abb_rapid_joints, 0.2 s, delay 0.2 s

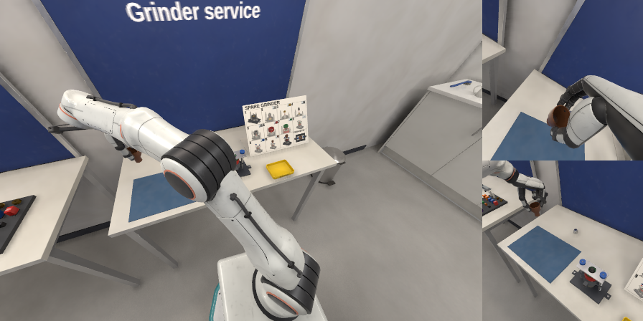R joints -45 33 64 -49 70 36, 645 468 218, -1 -1 -100, 100 0 -1, 49, tips 22 29 176, 33 99 178, 9 99 178, -14 60 80, -31 59 72. Torso joints 464. Camera 20 139 692, 68 -17 -72, -25 -97 0
MoveAbsJ [-44.7,32.5,64.3,-48.9,69.5,35.6], vmax, fine, tool0;
g_MoveTo 49.3;
Set_thumb [21.7,28.7,176.5];
Set_index [33.5,99.1,177.8];
Set_middle [8.9,99.4,178.2];
Set_ring [-14.4,60.2,80.0];
Set_little [-31.3,59.4,72.3];
Set_torso [463.9];

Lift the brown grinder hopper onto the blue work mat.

MoveAbsJ [-45.9,35.7,59.6,-49.4,71.2,35.4], vmax, fine, tool0;
g_MoveTo 34.5;
Set_thumb [21.7,47.7,173.5];
Set_index [32.4,90.8,176.7];
Set_middle [8.9,88.4,174.2];
Set_ring [-14.3,61.2,79.0];
Set_little [-30.8,59.3,72.2];
